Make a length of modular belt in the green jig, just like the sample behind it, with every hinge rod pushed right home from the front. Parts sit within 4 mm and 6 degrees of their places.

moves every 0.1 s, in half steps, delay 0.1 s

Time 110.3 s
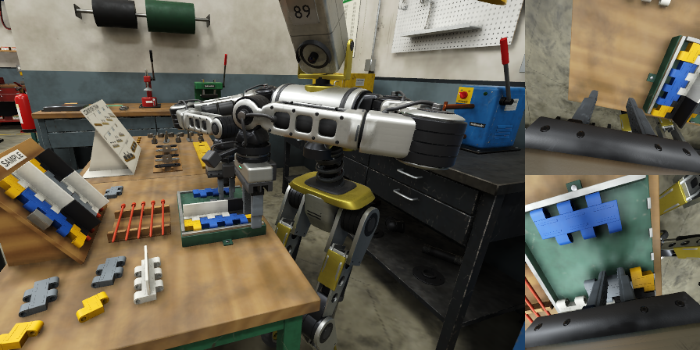C519 R475589448500600500595500531018e432535506 L496570385500600500470500595051e563520359

R500506500
R500506500500502500500
R503504499
R503506499
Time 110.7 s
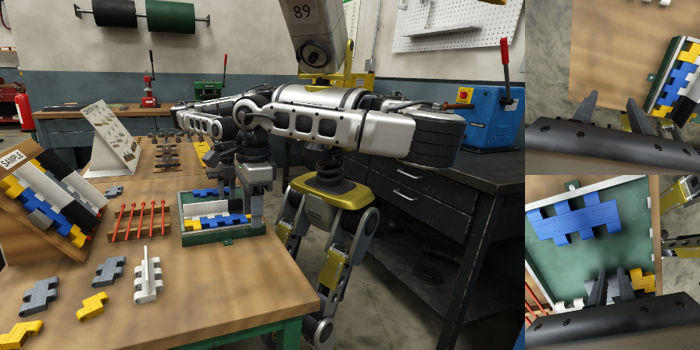C519 R475590448500600500595500530018e433536506 L496570385500600500470500595051e563520359

R500506500
R500506500
R500506500
hold
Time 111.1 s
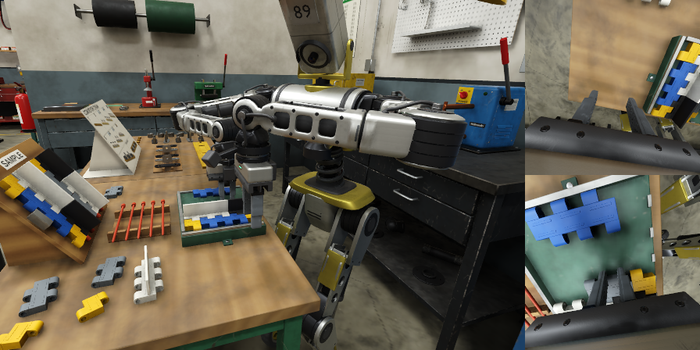C519 R476591448500600500595500530018e433536506 L496570385500600500470500595051e563520359

hold
R499500497
hold
hold
hold
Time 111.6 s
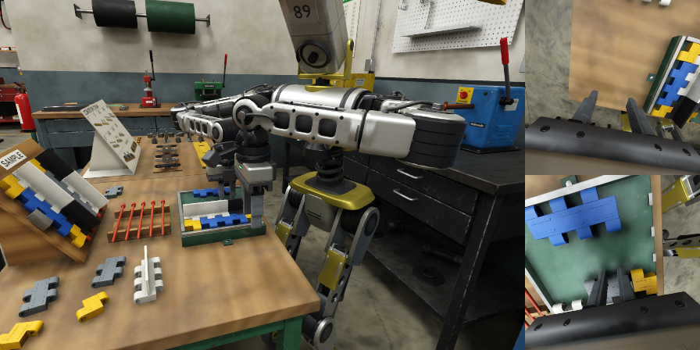C519 R475592447500600500595500530018e433537505 L496570385500600500470500595051e563520359

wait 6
R501500498
R501502498
R501502498
hold
hold
R501500498500500500515
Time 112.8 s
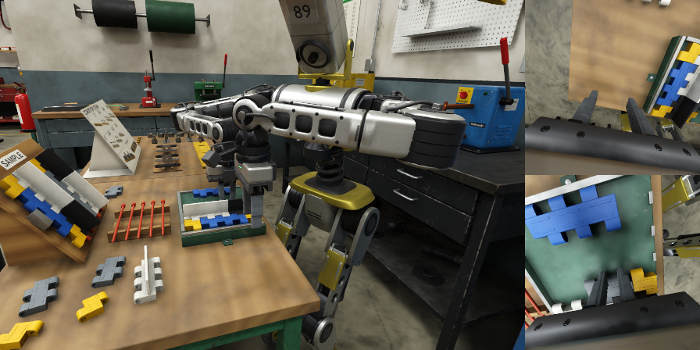C519 R476592447500600500595500530018e433537505 L496570385500600500470500595051e563520359

R501500498500500500511
R500500500
hold
hold
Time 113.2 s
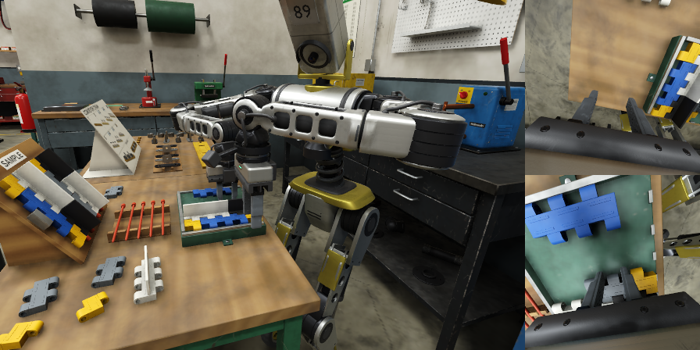C519 R476592447500600500595500530029e433537505 L496570385500600500470500595051e563520359

hold
R500488500
R502474501
R499456502
R491446505500496500500
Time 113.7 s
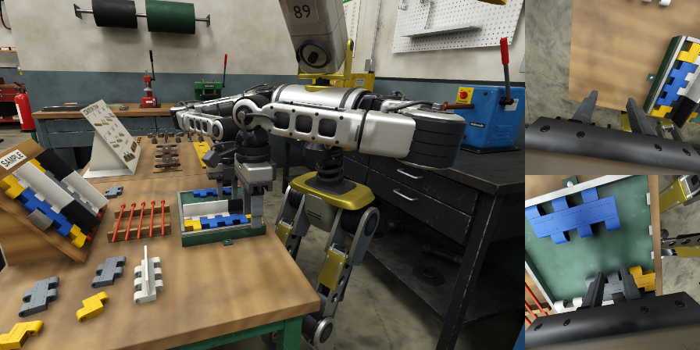C519 R476589447500600500595500530029e433536505 L496570385500600500470500595051e563520359

R468454516500484500500
R446468528500472500500
R432484535500468500500
R428496538500466500500
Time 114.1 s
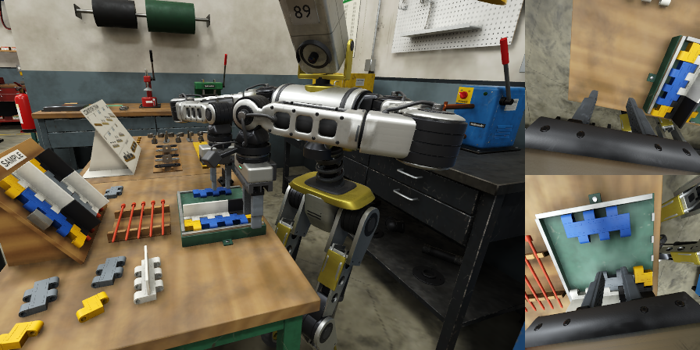C519 R469579451499600500591501541029e431530512 L496570385500600500470500595051e563520359

R428498538500464500500
R429496536500464500500
R428500538502466501500
R427502540502466501500
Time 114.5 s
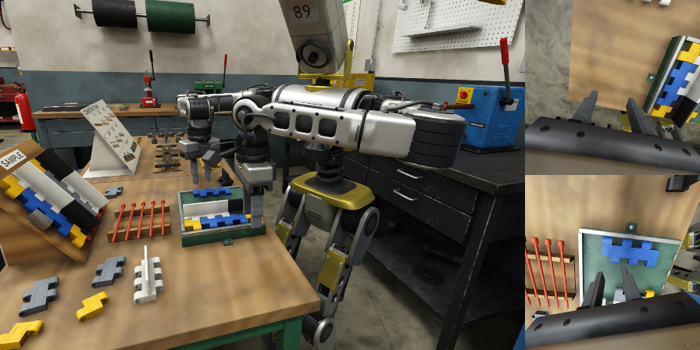C519 R451578460500600499575501566029e433528531 L496570385500600500470500595051e563520359

R428502538500464500500
R431500537500464500500
R430498534500466500500
R428498533500466500500
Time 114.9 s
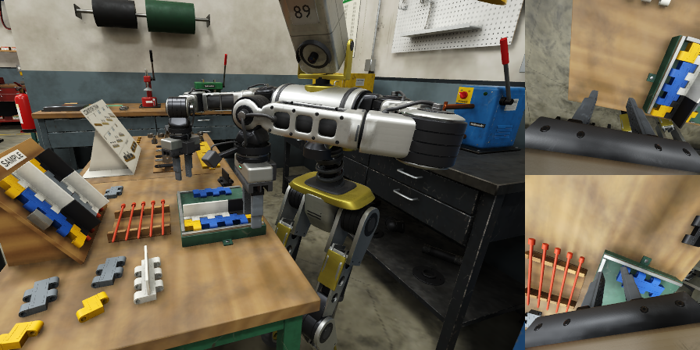C519 R437579468500600500557500582029e436527540 L496570385500600500470500595051e563520359

R427498535499464502500
R426500537499464502500
R428500538502464501500
R431502537502464501500
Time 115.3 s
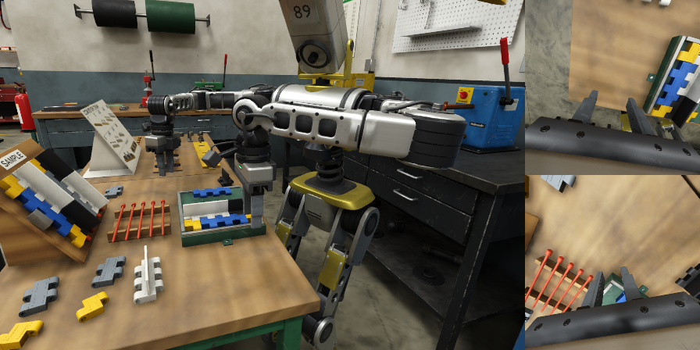C519 R421578475500600499534501594029e438526546 L496570385500600500470500595051e563520359

R432502535499464502500
R431502537499466502500
R431500537500466500500e498492499
R429498536502464501500
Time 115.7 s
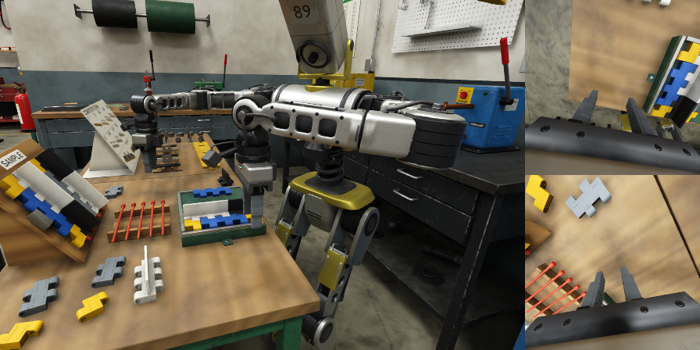C519 R405579484500600499507501600029e439526548 L496570385500600500470500595051e563520359

R427500535501464503500
R431506532500466500500
R441506528500472500500
R453502522501476503500
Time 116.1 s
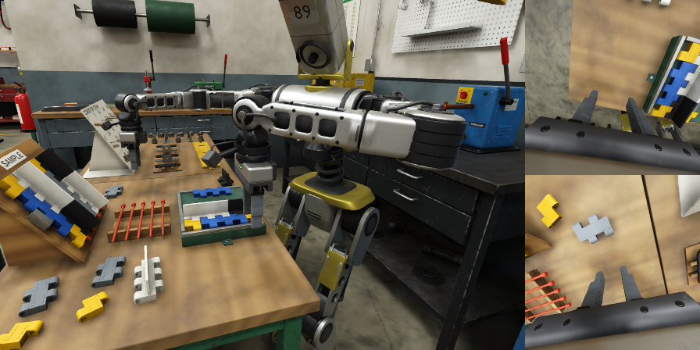C519 R390579492501600499481501598029e438525545 L496570385500600500470500595051e563520359

R467500516501482503500
R478500510500490500500
R489500506500496500500
hold
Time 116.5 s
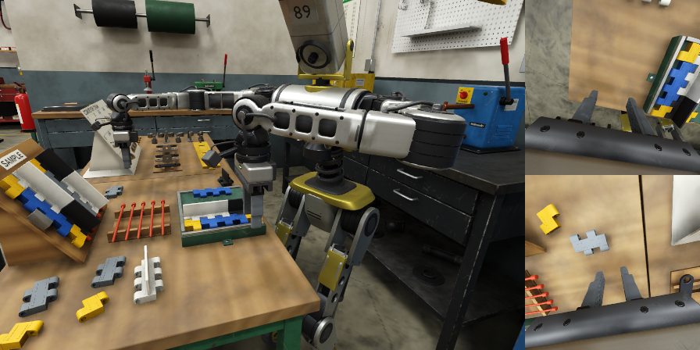C519 R381579496501600500467501595029e436526542 L496570385500600500470500595051e563520359

hold
B501500500
B510500500
B525500500
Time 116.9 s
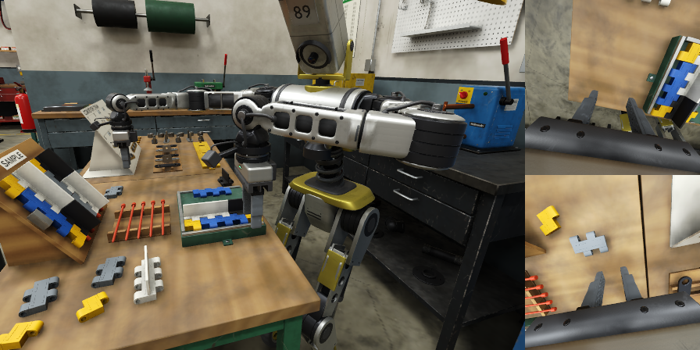C519 R380579495500600500467500595029e435526541 L495570384500600500470500595051e562520358

B538500500
B542500500
B537500500
B524500500
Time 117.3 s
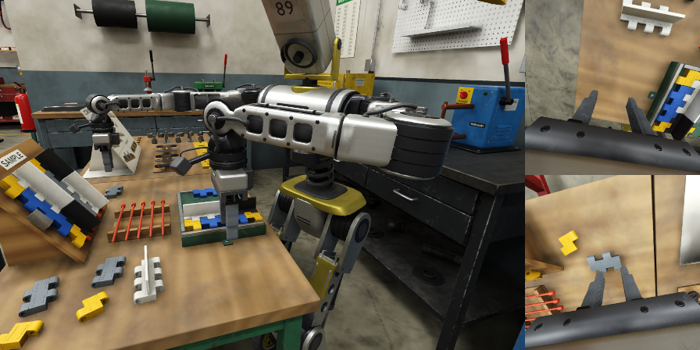C519 R369580484500600500467500595029e426526533 L483570373500600500469500595051e553520349

hold
hold
R500500500 L500500500 B496500500
B491500500
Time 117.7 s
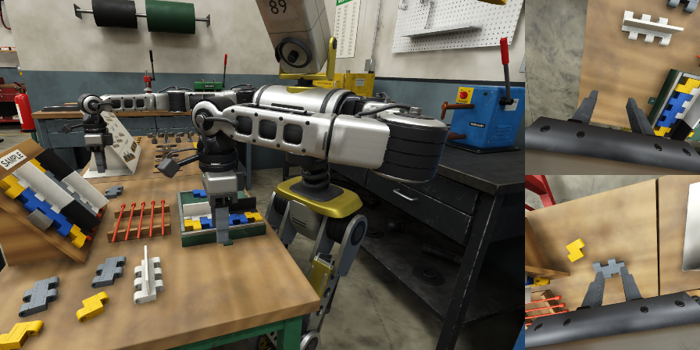C519 R367579482500600500467500595029e422526529 L481570371500600500470500595051e549520346

hold
hold
hold
R497504497
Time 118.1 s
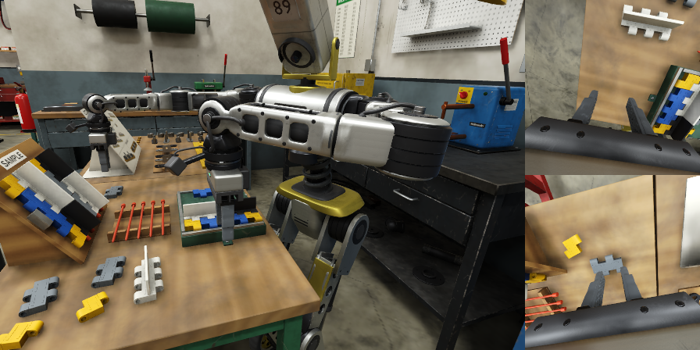C519 R368579484500600500467500595029e423526530 L483570372500600500470500595051e550520347

hold
hold
hold
hold
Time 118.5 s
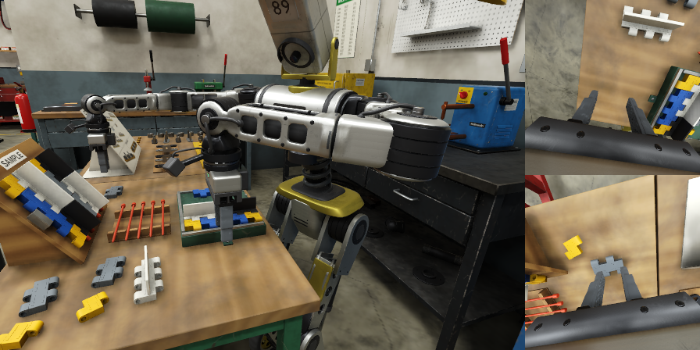C519 R368580484500600500467500595029e423526530 L483570372500600500469500595051e550520347

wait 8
B498500500
B495500500
B494500500
hold
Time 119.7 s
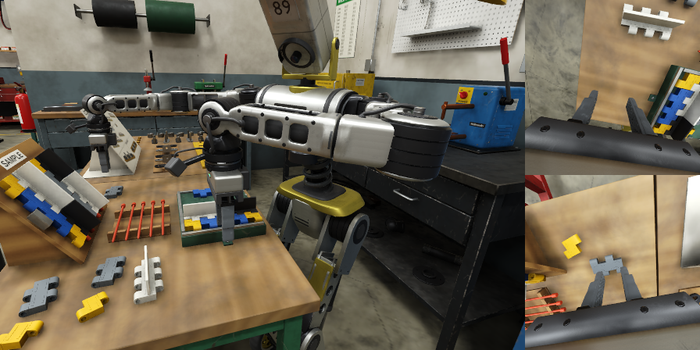C519 R369580484500600500467500595029e424526531 L484570373500600500470500595051e551520348

R498504499 B502500500
R497510497
R496520494
R496526494
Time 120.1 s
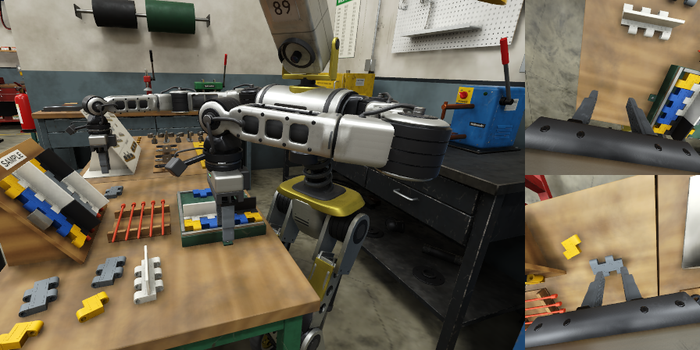C519 R368582484500600500467500595029e424526530 L483570373500600500470500595051e551520348

R496532494500498500500
R497534492
R496530494
R497522497
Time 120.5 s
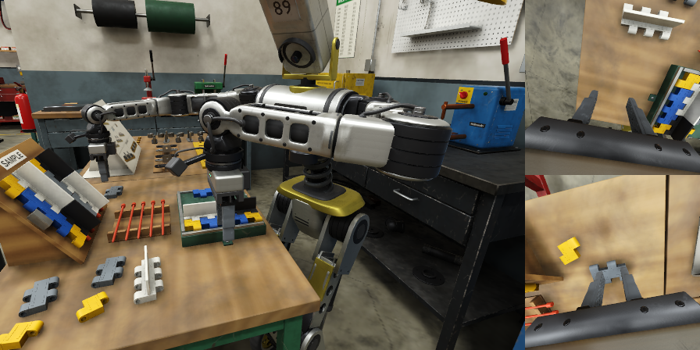C519 R368588482500600500466500594029e423528528 L484570373500600500470500595051e551520348

R498518499
R498516499
R498516499
R500512500
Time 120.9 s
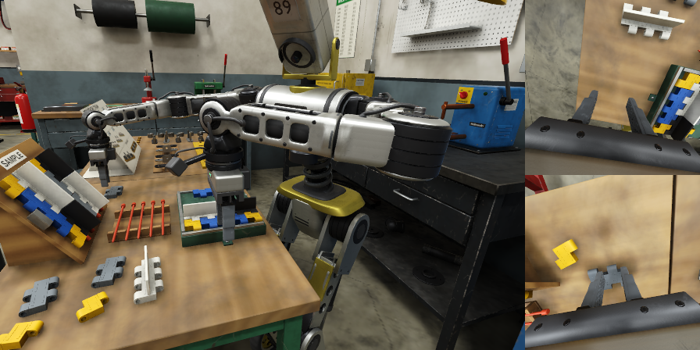C519 R367592482500600500466500594029e423530527 L484570373500600500470500595051e551520348

R500508500
R500506500
R500506500
hold
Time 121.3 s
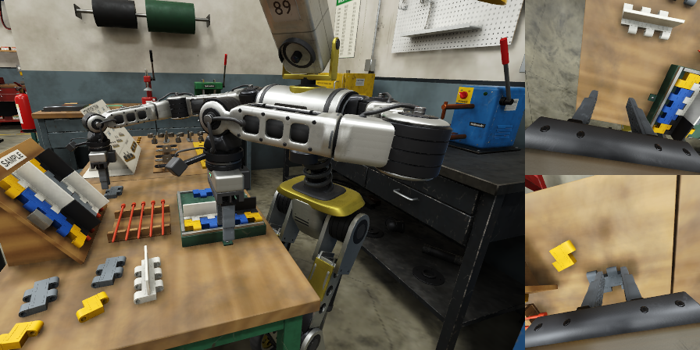C519 R367594482500600500466500594029e423530527 L484570373500600500470500595051e551520348

R500500500
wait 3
R498502499
R498506499
R500510500
R500510500
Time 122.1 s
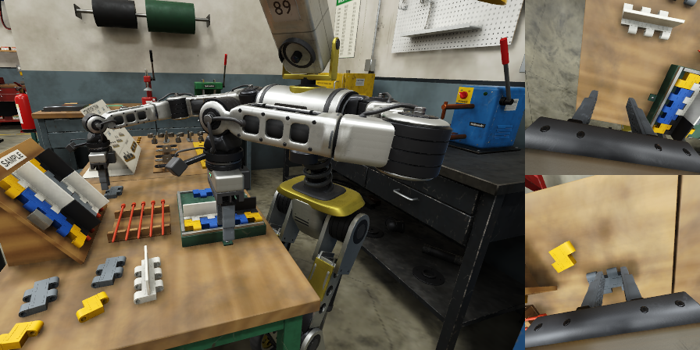C519 R367595482500600500466500594029e423531526 L484570373500600500470500595051e551520348

R499510497500498500500
R499510497
R501510498
R500508500
